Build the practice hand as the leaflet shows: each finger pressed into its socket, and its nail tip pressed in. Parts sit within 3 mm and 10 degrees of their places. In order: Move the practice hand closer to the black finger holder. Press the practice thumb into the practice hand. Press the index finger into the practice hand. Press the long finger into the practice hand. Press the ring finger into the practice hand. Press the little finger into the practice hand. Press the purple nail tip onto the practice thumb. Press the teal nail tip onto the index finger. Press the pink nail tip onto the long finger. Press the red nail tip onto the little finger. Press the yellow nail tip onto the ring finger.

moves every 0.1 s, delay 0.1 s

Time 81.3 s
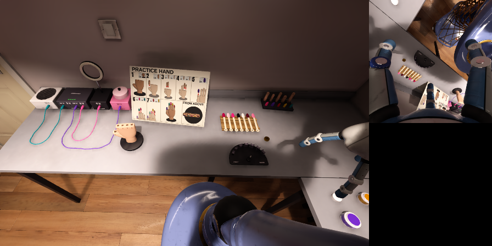C550 R601603302501600500402501480142t500418647i571541647m429541647e547535242 E489551

hold
R501502504501503500500t500506500i495497500m505497500
R503505511502507500500t500512500i490494500m510494500
R506509520504513500500t500511500i490495500m510495500
R509513529506519500500t500509499i491495499m509495499
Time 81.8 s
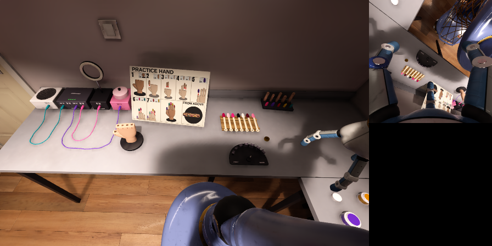C550 R602604305500600502401501488129t500427647i563536647m437536647e547535244 E489551

R510515535508523500500t500506500i491495500m509495500
R510517538509525501500t500505500i491494500m509494500
R510519538509525502500t500506500i490494500m510494500e487493557
R511518539510525502500t500507500i490494500m510494500e475497579
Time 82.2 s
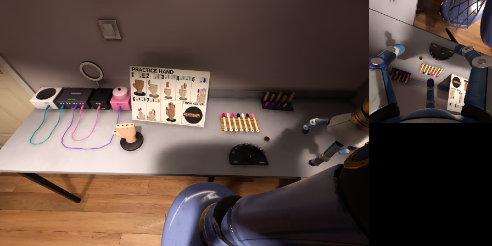C550 R606613323501599514404497527103t500437647i550529647m450529647e543530268 E489551

R513517540510526503500t500508500i490495500m510494500e478506582
R515520540510526504500t500508500i490494500m510494500e493513566
R515521538510525505500t500508500i491495500m509495500e503514547
R512519537511525505500t500508500i496497500m505498500e506513537
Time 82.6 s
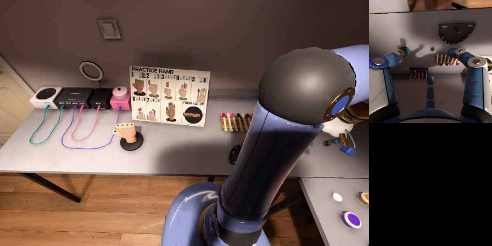C550 R611620339502597525419487557081t500446647i540523647m460523647e537533293 E489551

R510519537511525506500t500508500i497498500m503499500
R511519538510525508500i499500500
R512519538511525509500t500507499i488494497m511493497
R512520538511524509500t500502500i499500500m501499500
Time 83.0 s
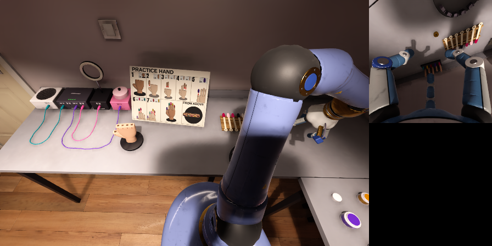C550 R616628356504593537448470580069t500455647i536521647m465521647e540540310 E489551

R513520538511523509500t500505499i496498499m503498499
R513520539511523510500t500502500i505502501m495503501e513521525
R513519539511523512500e513522524
R512518538511523512500
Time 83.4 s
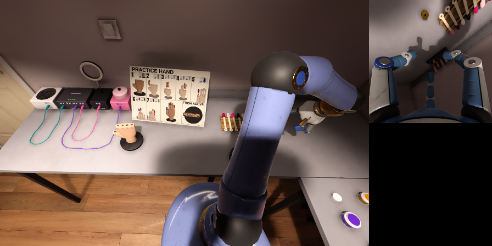C550 R622637373505587549484452586062t500459646i533519646m467519646e546548321 E489551

R512518538511522512500
R512518539512521513500
R512518539512521514500
R512518538512521515500
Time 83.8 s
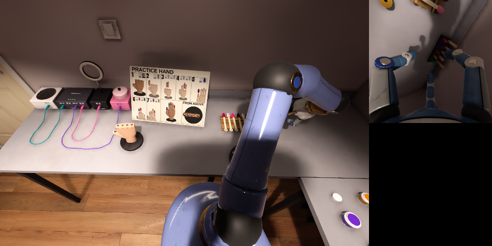C550 R627645391506580560522440577065t500459646i535520647m465520647e553558330 E489551

R511518537512520516500
R511518537512519516500e516527513
R512519538511519517500e516529513
R512519540512519517500e518530511
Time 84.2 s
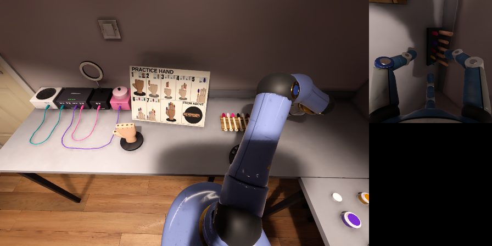C550 R632653408507571570557440556065t500459646i535520647m465520647e560569336 E489551

R512518538512517517500
R511517533511515516500
R509514528509513514500
R507510523507510511500
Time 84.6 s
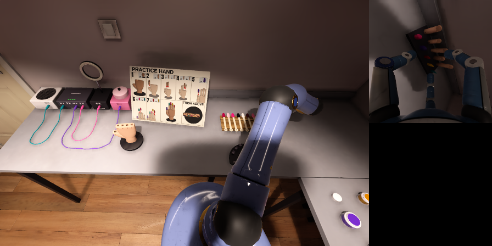C550 R637661424508562578582452530065t500459646i535520647m465520647e568582340 E489551

R505506516506506508500
R503504510504504505500
R501502505
R500500502501501500500
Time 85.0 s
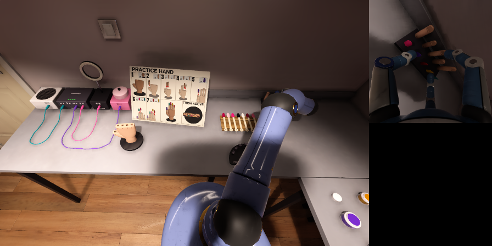C550 R638664430508558581589460520065t500459646i535520647m465520647e572590341 E489551

hold
hold
hold
R502508504
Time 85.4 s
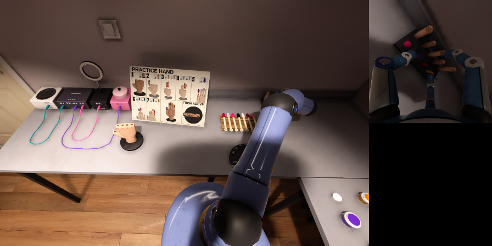C550 R638663431508558581589459520065t500459646i535520647m465520647e572590341 E489551

R503516508500501500500
R503518508
R502515506
R501512504
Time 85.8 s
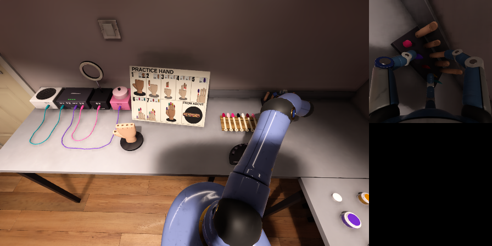C550 R639670434509558581589459519065t500459646i535520647m465520647e574596341 E489551

R500509503
R499505502
hold
hold
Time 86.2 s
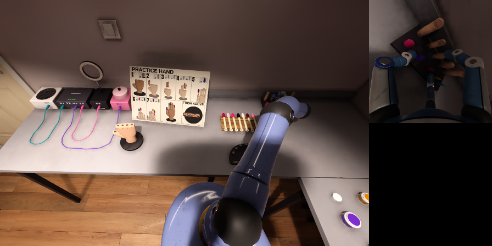C550 R639673435509558581589459519065t500459646i535520647m465520647e575600342 E489551

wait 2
R500501500
R500503500
R500504499
R500504499
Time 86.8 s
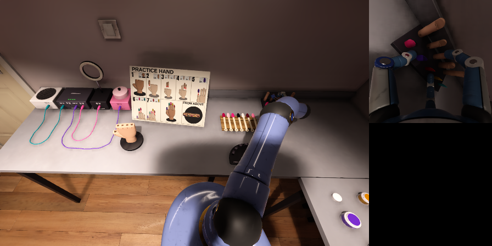C550 R639674435509558581589459519065t500460646i535520647m465520647e575600342 E489551

R501504500500500500500t500498501
R501503500
R501503499t500497501
R501503498m499499500
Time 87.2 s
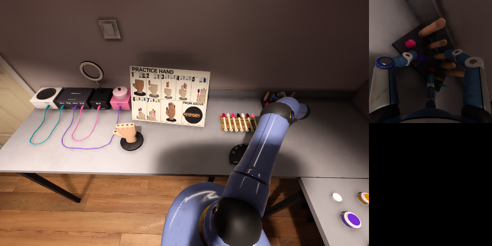C550 R639674435509557582590460519064t500461646i535520647m465521646e575600342 E489551

R501503495t500496501
R501503492
R501503491t500495501
R501503490
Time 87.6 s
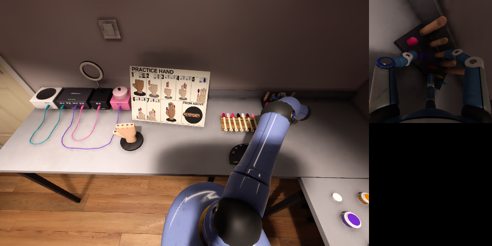C550 R639674433509557582590460519064t500462646i535520647m465521646e575599341 E489551

R501503489t500494501
R501503489t500494501
R501501492t500497500
R500500494t500502499
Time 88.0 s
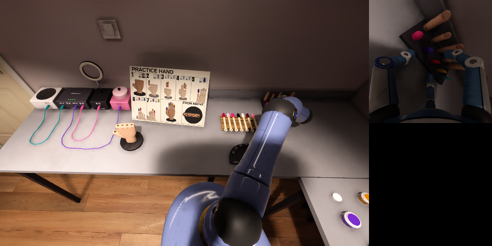C550 R639675428509557581590460519067t500456647i535520647m465520646e575596341 E489551

R500501496
R500502498t500502500
R500503500
R500503500t500501500
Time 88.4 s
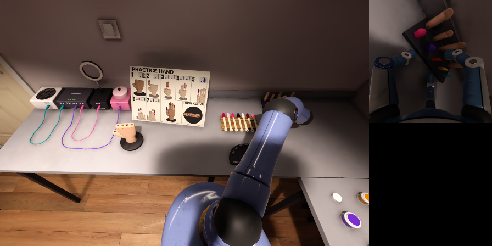C550 R639676427509557581589459519066t500459647i535520647m465520646e575596341 E489551

R500502500
hold
hold
R500494500
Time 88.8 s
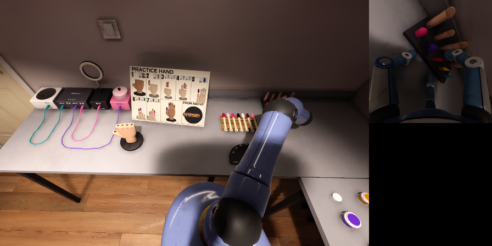C550 R639676427509557581589459519065t500459646i535520647m465520646e575596341 E489551

R500489502
R500491507
R500495511
R500497513
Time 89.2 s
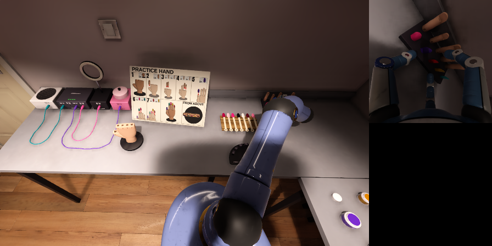C550 R639673429509558581589459519065t500459646i535520647m465520646e575595341 E489551

R501498513
R501502510
R501504507
hold
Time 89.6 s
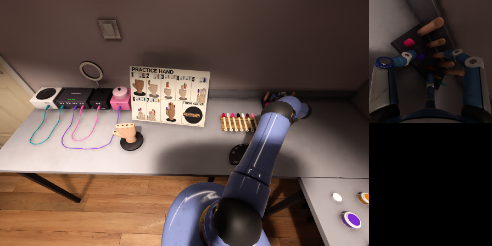C550 R640673434509558581589460519065t500459646i535520647m465520646e575599341 E489551

hold
hold
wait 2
R500502500
R500506500
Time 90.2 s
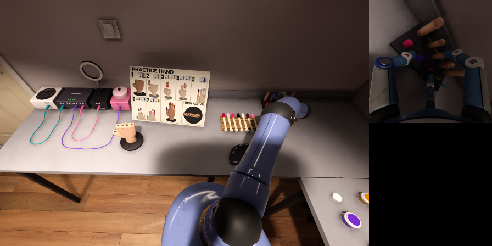C550 R640673435509557581589459519065t500459646i535520647m465520646e575600341 E489551

R500509500
R500509500
R501508500t500497501
hold
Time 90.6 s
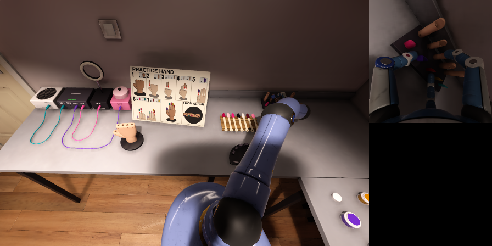C550 R640674435508557582590460519063t500462645i535520647m466522646e576601342 E489551

Rt500495502
hold
R502507500t500494502m497498501
Rt500493502m497498501
Rt500493502m496498501
R501507500t500493501
Rt500492501m496498500
hold
Rt500492501m495498500
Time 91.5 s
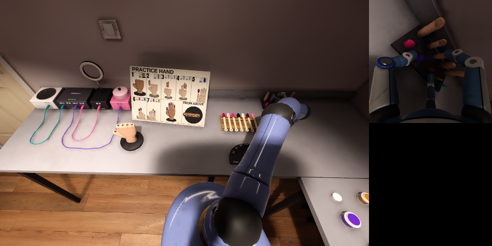C550 R640674435508557582590460518064t500461646i535520647m466520646e576601341 E489551

R501507500t500491501
hold
Rt500491502m495499501
R500507498m494499501
R500507497t500491502
R500508496t500490501m494500500
R500508495
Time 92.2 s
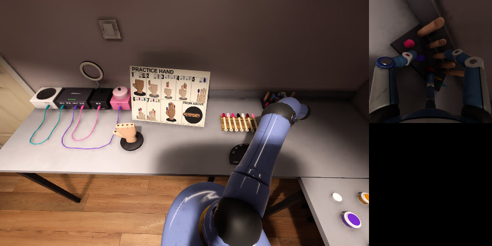C550 R640674435509557582590460518064t500461647i535520647m466520647e576600341 E489551

R501507495
Rt500489501
Rm494499501
R500508498
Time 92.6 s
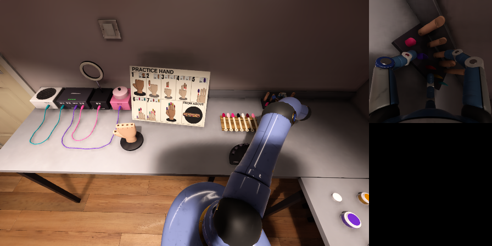C550 R640674434509556582590460518065t500460647i535520647m465520646e576599341 E489551

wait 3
R500508498t500490501
R500508497
R500508496
R500508496t500489501
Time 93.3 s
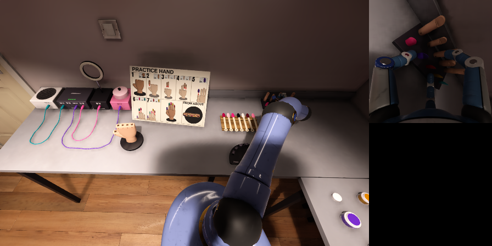C550 R640674433509556582590460518065t500460647i535520647m465520647e576599341 E489551

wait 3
R500508498
Rt500490501
hold
hold
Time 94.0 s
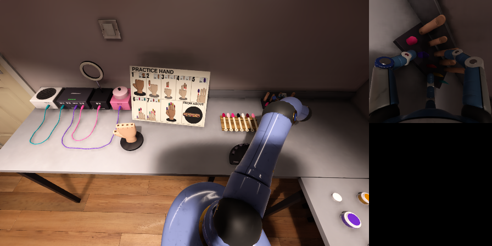C550 R640674432509556582590460518066t500459647i535520647m465521647e576598341 E489551

R500506499
R500500499e500495501
R500491499t500491500e500486501
R500481500t500494500e500479500
R499473500t500508499i491495498m511496498e499475500
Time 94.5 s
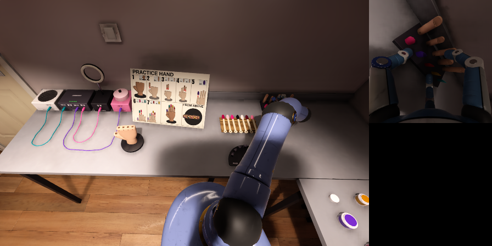C550 R640676432509557581590460519074t500451647i535520647m460519647e576600341 E489551

R499474500500500500500t500522496i478488493m526489493e499476500
R500478500t500531492i469482486m535483485e499479500
R500481500t500498501i509506503m494506502e500481500
R500482500t500491504i517510507m485510506e500482500
